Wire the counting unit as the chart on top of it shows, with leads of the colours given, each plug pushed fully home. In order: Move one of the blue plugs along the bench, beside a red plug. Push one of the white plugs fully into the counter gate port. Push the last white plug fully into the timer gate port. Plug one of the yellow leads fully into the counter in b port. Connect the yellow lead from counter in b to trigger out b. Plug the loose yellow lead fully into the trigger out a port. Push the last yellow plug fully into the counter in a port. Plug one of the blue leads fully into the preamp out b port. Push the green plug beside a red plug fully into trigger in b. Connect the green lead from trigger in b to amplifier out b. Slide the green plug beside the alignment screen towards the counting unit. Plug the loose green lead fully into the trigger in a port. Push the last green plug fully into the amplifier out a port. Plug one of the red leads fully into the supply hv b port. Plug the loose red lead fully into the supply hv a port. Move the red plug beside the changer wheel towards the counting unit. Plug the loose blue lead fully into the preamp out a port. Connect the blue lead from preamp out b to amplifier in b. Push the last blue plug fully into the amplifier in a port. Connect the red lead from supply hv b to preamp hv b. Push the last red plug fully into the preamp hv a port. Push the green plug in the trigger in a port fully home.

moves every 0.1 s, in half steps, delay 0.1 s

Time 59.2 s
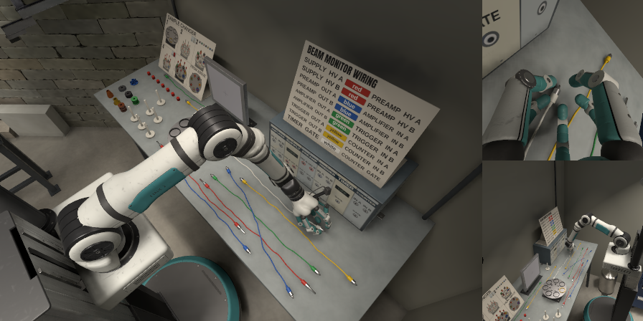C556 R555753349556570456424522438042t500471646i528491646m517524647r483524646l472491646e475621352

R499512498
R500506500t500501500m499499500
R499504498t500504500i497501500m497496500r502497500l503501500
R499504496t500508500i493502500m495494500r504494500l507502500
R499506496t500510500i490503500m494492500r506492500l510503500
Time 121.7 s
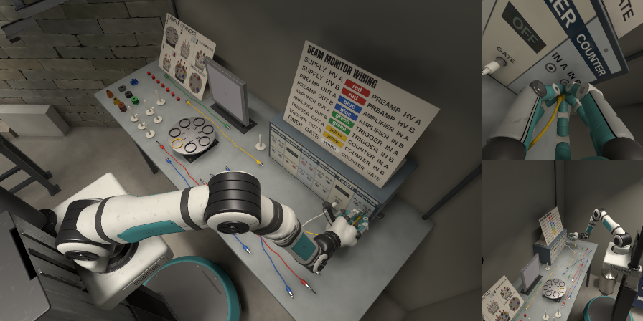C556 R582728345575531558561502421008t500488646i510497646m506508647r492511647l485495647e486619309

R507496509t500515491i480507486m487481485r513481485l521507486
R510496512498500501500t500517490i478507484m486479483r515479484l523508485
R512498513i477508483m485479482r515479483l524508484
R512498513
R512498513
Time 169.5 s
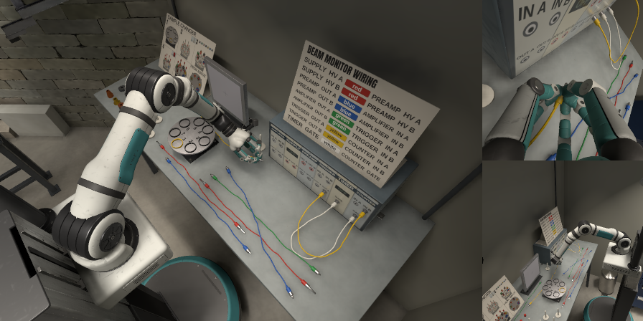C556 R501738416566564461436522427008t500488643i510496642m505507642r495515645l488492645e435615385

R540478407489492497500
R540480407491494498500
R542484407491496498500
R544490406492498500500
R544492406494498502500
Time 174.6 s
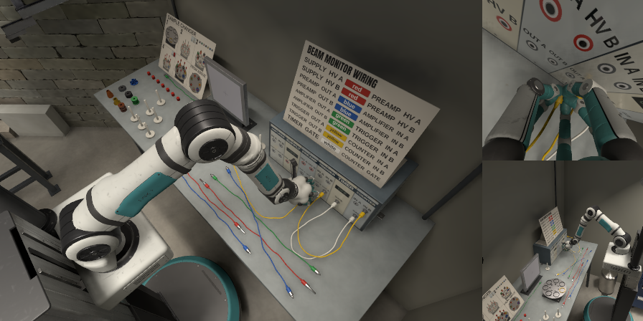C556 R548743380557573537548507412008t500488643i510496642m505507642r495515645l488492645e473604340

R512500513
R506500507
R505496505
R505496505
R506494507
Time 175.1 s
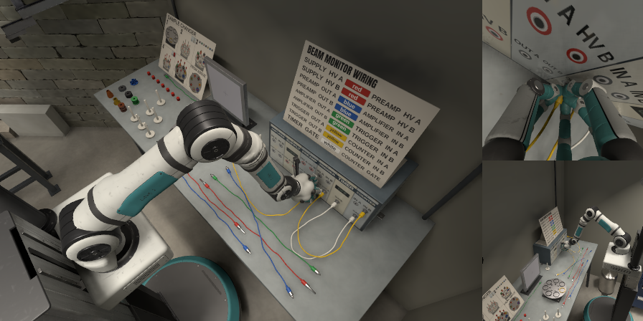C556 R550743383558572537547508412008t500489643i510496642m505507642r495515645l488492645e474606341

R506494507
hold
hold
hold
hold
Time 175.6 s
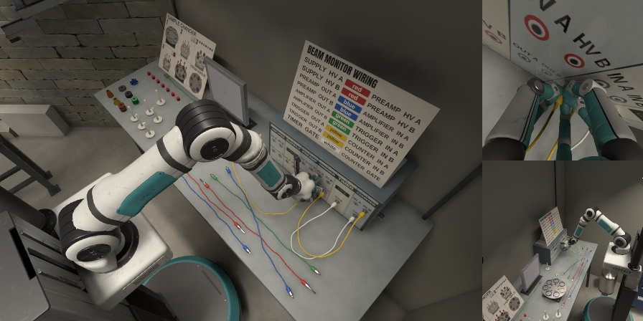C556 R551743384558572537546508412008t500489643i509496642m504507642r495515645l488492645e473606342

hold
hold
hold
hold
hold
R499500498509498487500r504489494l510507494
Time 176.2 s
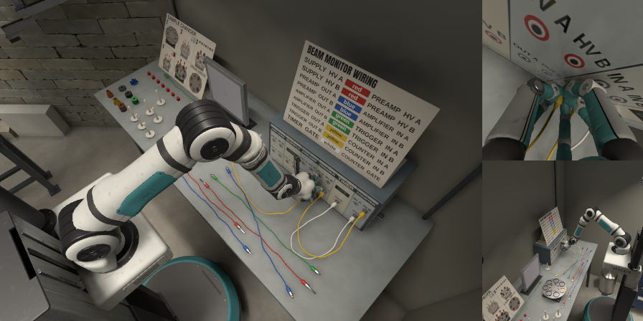C556 R551743384558572537546508412008t500489643i509496642m504507642r495515645l488492645e473606342

R496502495521496477500t500500499i499501499m500499499r502492496l506505496
R496502495524494474500t500492502i508498503m506507503r496500500l496502500
R496500495523494473500t500486503i514496504m510513504r492506501l488500501
R496500495523494473500t500487503i514496504m510513504r491507502l487499502
R495504495524494474500r491506502l488500502
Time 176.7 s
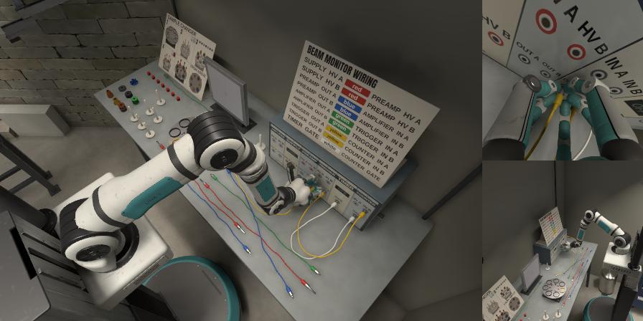C556 R551743383569552551552513416024t500479645i518494645m510514645r491518645l482492645e477612340

R494508493524492474500r492504501
R495510491522494475500r493502501l498500501
R495514489512496484500l501500500
R493514491505498495500
R496508495r499500500
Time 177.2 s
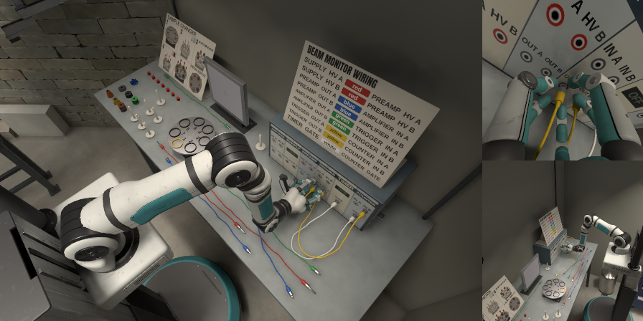C556 R550745382574529561559516421039t500474646i525492647m515521646r481523647l474492647e484626337

Rr502499500
Rr503499499
Rt500501500i498501500m499499500l502501500
Rt500505500i495502500m497497500r504497500l505502500
hold
Rt500505500i495502500m497496500r503497500l505501500
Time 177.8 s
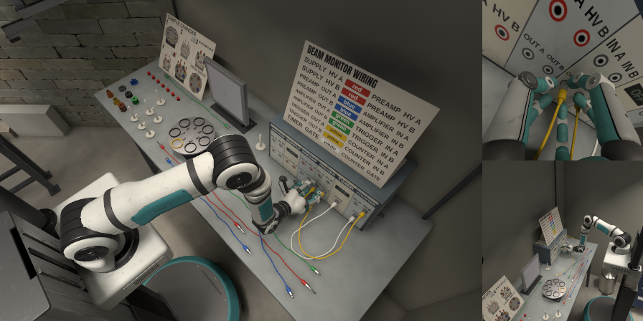C556 R550746382574529561559516421036t500475646i523492647m515520646r483522646l476492647e484628337

Rt500505500i495502500m498496500r504496500l505501500
Rt500505500i495502500m498496500r504495500l505501500
Rt500505500i495502500m497496500l505502500
Rt500505500i494502500m497496500r503495500l506502500
Rt500505500i494502500m497496500r503495500l506502500
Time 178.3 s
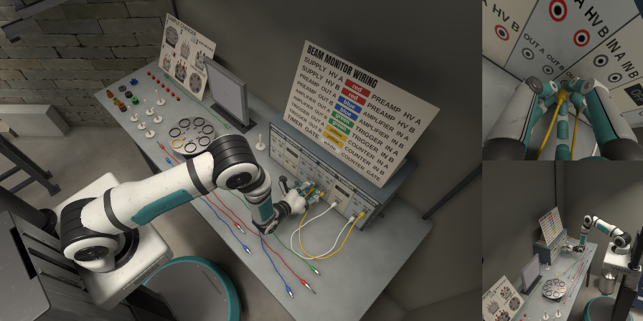C556 R550746382574529561559516421021t500483647i516495647m511515647r488516647l483494647e484628337

Rt500505500i494502499m497496500r503495499l506502499
Rt500505500i494502499m497496500r504495499l501500499
Rt500505500i498500499m497496500r501499499
Rt500507496i489503494m494492495r507491494l512504494
Rt500513492i480506488m489485488r512483488l521507488
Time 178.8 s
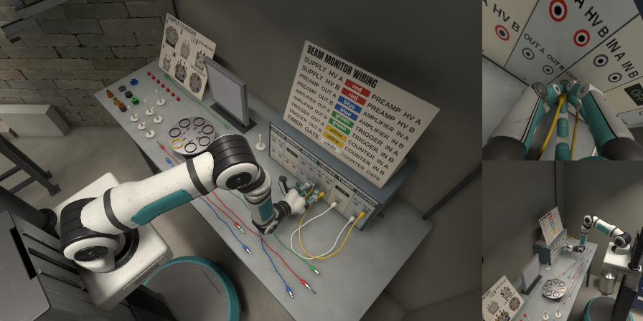C556 R549746382574529561559516421012t500488648i512497648m508511648r491513648l486495648e484628337

Rt500514491i478507487m488483487r514481487l523508487
Rt500513492i480506488m489485488r512483488l521507488
Rt500514492i479506487m488484488r513482488l521508487
Rt500513492i480506487m489485488r512483488l520507487
hold
Rt500515490i477507484m487482485r514480485l523508484
R500498500497504503500t500513493i480506488m489485489r512483488l520507488
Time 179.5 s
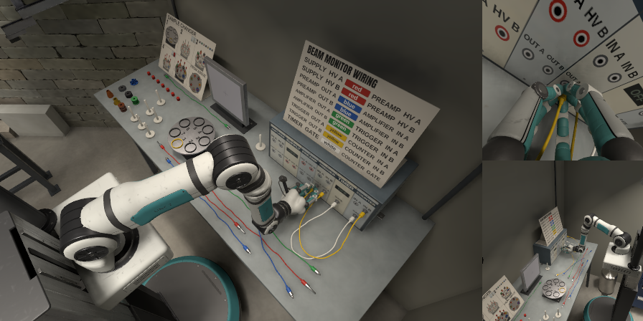C556 R550746382574529561559516421009t500489647i511497648m508510647r492512647l488495647e484628337

R501496502495506505500
R504496505t500514492i478507486m487483487r513481486l522508486
R509500508t500516490i476507483m486481485r514479484l524509483
R511500509498500501500t500517489i474508481m485479483r516477482l526509481
R513500511
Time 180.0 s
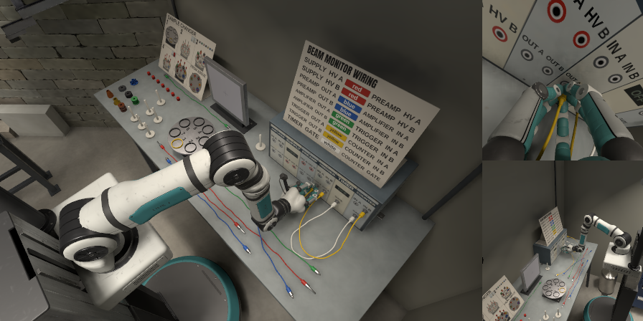C556 R550745382575532558557516419009t500490647i510497647m507510647r492512648l488496648e483626338

R516500512t500517489
R513500511
R513500511
hold
hold
R510500505t500509495i486504492m492489492r508488492l514505492
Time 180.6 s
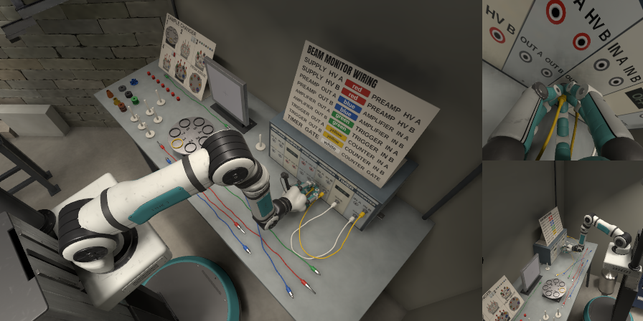C556 R551745383575533558556515419009t500490646i510498647m507510647r492512647l488496647e483626339

R507500504t500499500i499500500m500499500r500499500l501500500
R504500501i501500500m500501500r500501500l499500500
R502500501m500501500
R500500500t500500499i501500499m500501499r500501499l500500499
R497500497t500499499m501501499r499501499l500500499
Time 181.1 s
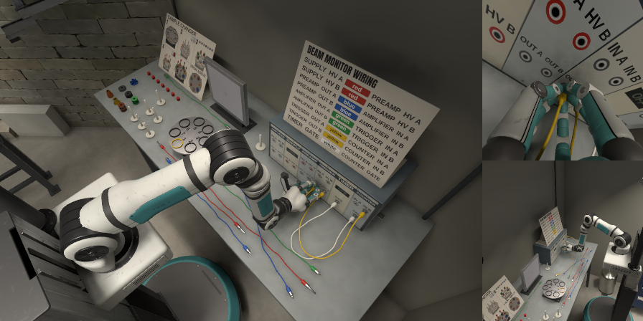C556 R551745383575532558557515419013t500488647i512497648m508512647r491514648l486495648e483626339

R492500494t500495499i504499499m503504499r497503499l496499499
R488498489t500498500m501501500r499501500l498500499
R483488484495500505500t500495500i506498499m502503500r498502500l496499499
R480478481491500511500t500494501i507497500m503504501r497504500l495499500
R482464480484500517500t500491500i508497500m505507500r495506499l492498500
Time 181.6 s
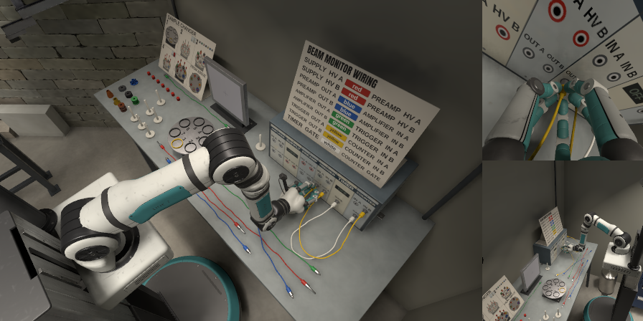C556 R548744381574536557556515419020t500483646i517495646m510514647r489516647l484494647e483623338

R484454482479500523500t500490500i509496500m507509500r494508499l490497500
R484442482476500526500t500491500i508497500r495507500l492498500
R477438484478498525500m503504500r497504500
R451448489485490519500l497499500
R428464496493482512500
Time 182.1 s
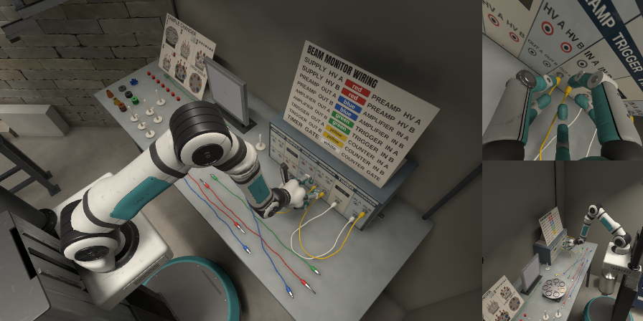C556 R542731376563560550555511417042t500471647i527491646m517523647r483524646l473491647e472600334

R416480512496476507500
R415494529498474507500
R416504541500472508500
R418508546500472508500
R418512548498474507500
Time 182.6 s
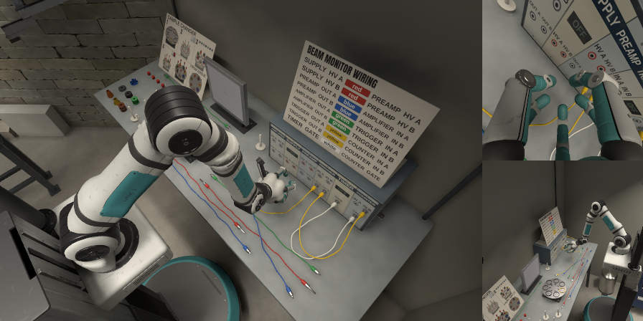C556 R519729383546566560571514431043t500470647i528491647m517523647r483524646l472491646e465590334

R419514550500474506500
R419518552500472506500
R424522553500470506500
R428522554500470506500
R430524553499470504500
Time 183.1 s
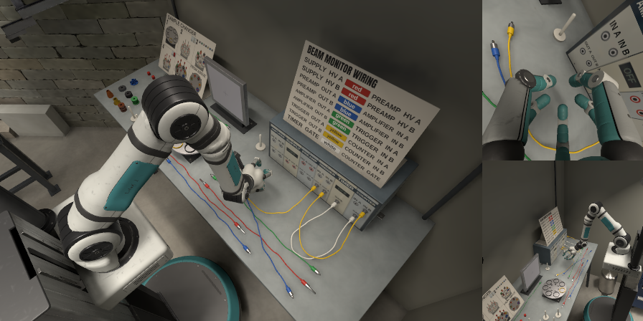C556 R495735399523569569587517454043t500470647i528491647m517523647r483524646l472491646e461592345

R429528551499470504500
R429532551499470504500
R436536554501468504500
R443540554501468504500
R458542543501470504500
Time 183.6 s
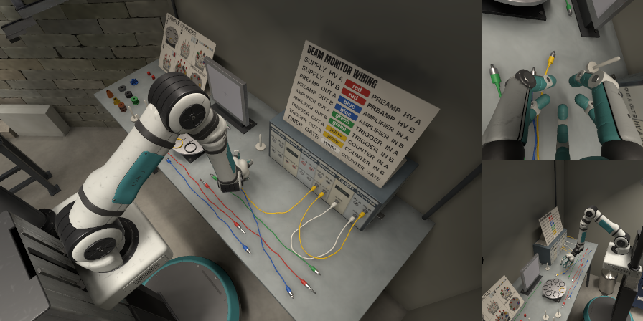C556 R476745415500570571596520480043t500470647i528491647m517523647r483524646l472491646e461601357

R473538529501476504500
R487522512501486502500
R496506501
hold
hold
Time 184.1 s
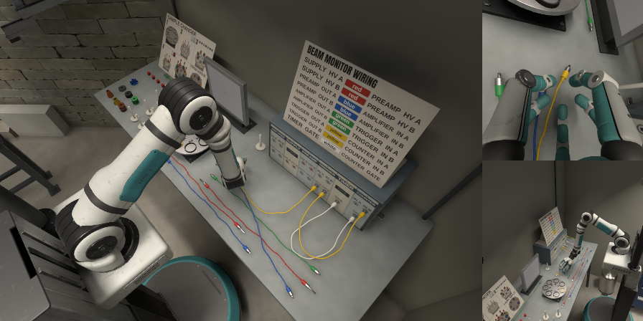C556 R472751419491570571597522492043t500470647i528491647m517523647r483524646l472491646e462607361

hold
hold
R498500515
R497500532502500501500
R495500539
R496500538
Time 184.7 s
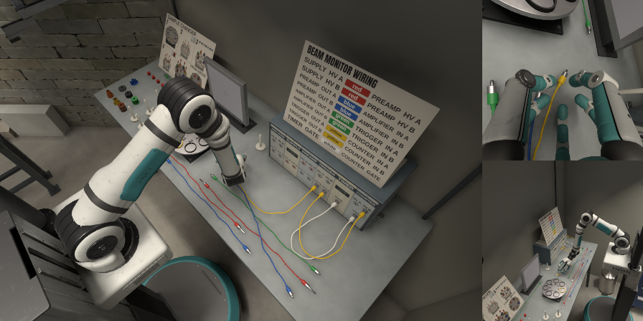C556 R472751425490569572597522492043t500470647i528491647m517523647r483524646l472491646e460608364

R496500538
R496502538
R496510530
R497516518
R498516507
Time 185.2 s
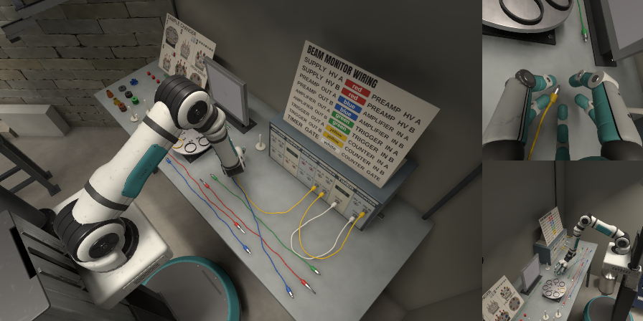C556 R471753434490569572597522492043t500470647i528491647m517523647r483524646l472491646e458611368

R499514502
R499512498
R499508496t500502500i499500500m499499500r500499500l501501500
R499506496t500506500i495502500m497496500r503496500l503503500
R501508496t500509500i492503500m495493500r505493500l505504501
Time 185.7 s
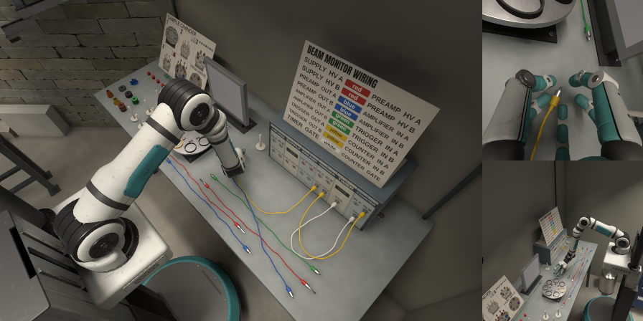C556 R471756435490569571597523492040t500472647i527491647m516522647r483523646l477490646e458615370

R501508496t500511500i489503500m493491500r506491500l507505501
R501508496t500505500i495502500m497496500r506492500l502504501
Rt500505500i495502500m497495500r503496500l503504501
Rt500502499i498501499m498498499r501498499l501504499
Rt500505498i493502497m496494497r502494497l505505497
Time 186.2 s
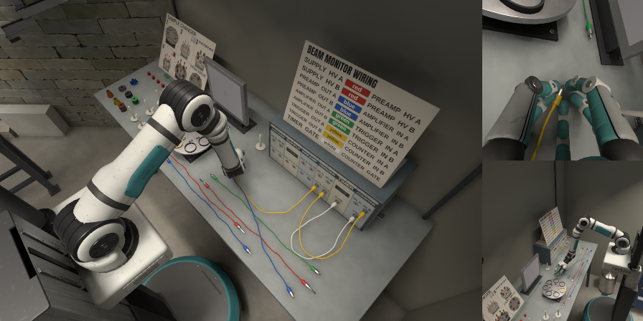C556 R471758435490569571597522492021t500482647i519494647m511515647r490517647l485491647e459616370

Rt500505498i493502497m496494497r503493497l505505497
Rt500505498i492502497m495494497r504492496l506506497
R501490498t500507496i491503495m494492494r506488493l509507494
R501478498t500505497i494502496m496495496r504490494l507506495
R501466498t500506497i493503496m496494496r505487493l509507494
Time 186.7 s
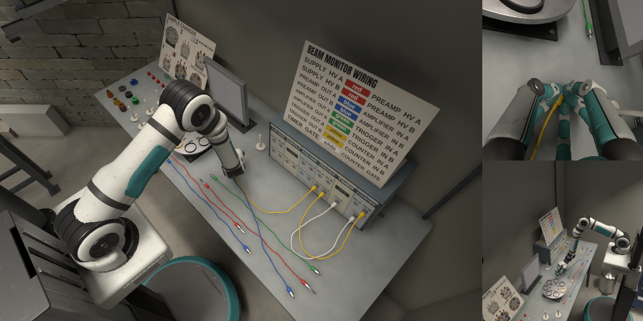C556 R471757435490569572597522492010t500488644i510496643m505508643r493516646l489492645e459616370

R501464498t500506497i494503496m497494496l509507494
R499476498i493503496r504487493
hold
Rr504487493
hold
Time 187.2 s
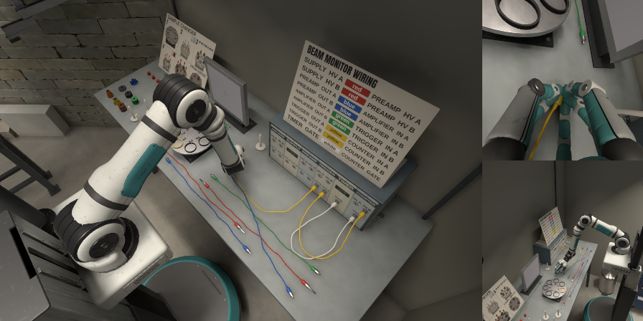C556 R471751435490569572597522492009t500488644i509497642m504507642r494516645l489492644e457610368

hold
hold
R501498496
hold
hold
hold
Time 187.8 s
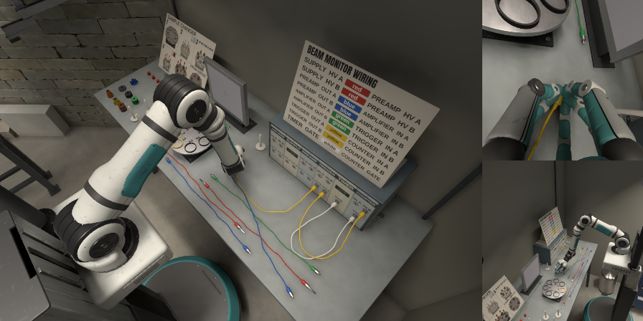C556 R471751435490569572597522492009t500488644i509497643m504507642r494516645l489492644e457610368

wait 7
R507470490498504501500
R517444479498508499500
R533434463497514497500
R545440448496518499500
R555448438494520502500
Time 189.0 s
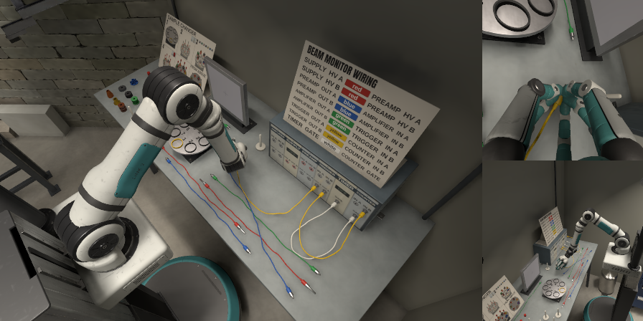C556 R477740429497571571596521483009t500488644i509497643m504507642r494516645l489492644e456601363

R560456435496522499500
R564460432496522499500
R563464430496522499500
R567466429498522499500
R568468431498524499500
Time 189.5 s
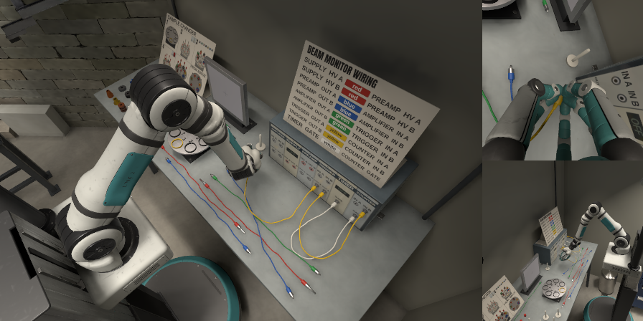C556 R494730411511574567591520463009t500488644i509497643m504507642r494516645l489492644e456590349

R569476430498524499500
R569484430498522499500
R570486432498522499500
R568486433497522497500
R570486432499522496500
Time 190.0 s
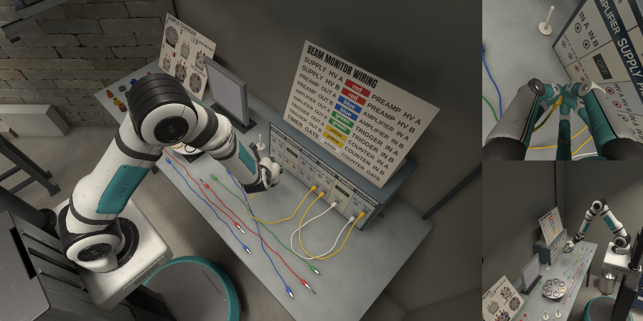C556 R515724390527575561580518443009t500488644i509497643m504507642r494516645l489492644e459585334

R573484434499522496500
R573486435497522497500
R575488435497522497500
R573492434499520496500
R571492434498520494500
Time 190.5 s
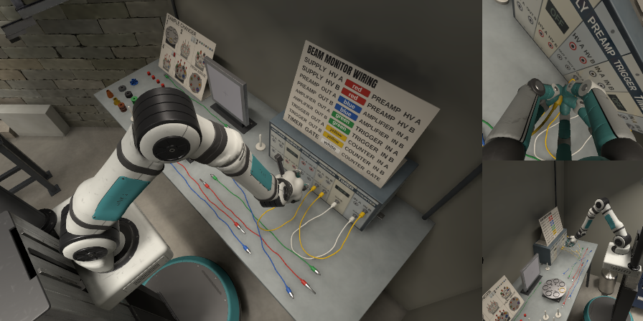C556 R534721374539575554569515429009t500488644i509497643m504507642r494516645l489492644e462585327

R573494435498520494500
R574496437499518496500
R579500440497518497500
R584504445496518495500
R589512454496516495500
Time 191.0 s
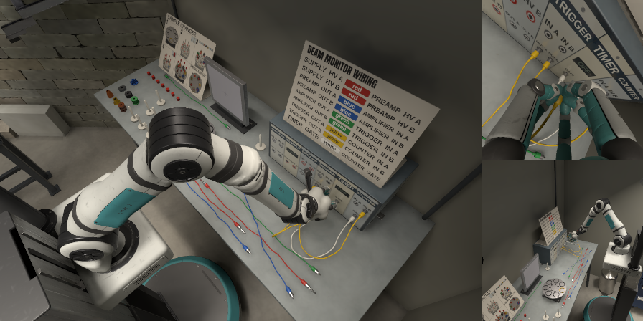C556 R556721357550574545556512418008t500488644i509497643m504507642r494516645l489492644e467589320

R586518465496514495500
R566520485497512497500
R544518502
R521510507498504499500
hold
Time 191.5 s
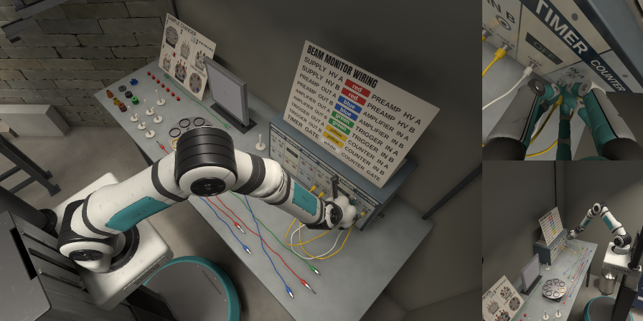C556 R574727351556574538548508412008t500488644i509497643m504507642r494516645l489492644e476600319

R496496501499500498500
hold
hold
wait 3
R496496501
hold
